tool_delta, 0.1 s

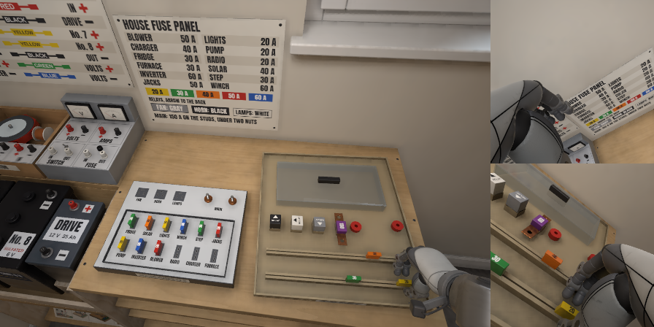R 334 669 221, 0 100 0, 8 0 100, 25, tips 15 30 134, 26 71 135, 7 71 135, -11 43 71. L -246 92 437, 0 100 0, -2 0 -100, 104, tips 9 10 133, 25 -112 135, 7 -113 135, -11 -113 131. Base. Camera 711, -2 76 65, 100 3 0

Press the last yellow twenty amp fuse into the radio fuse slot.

R500500500500500500496t500501500i500499500m500498500r500500501 L500500500 B500500500
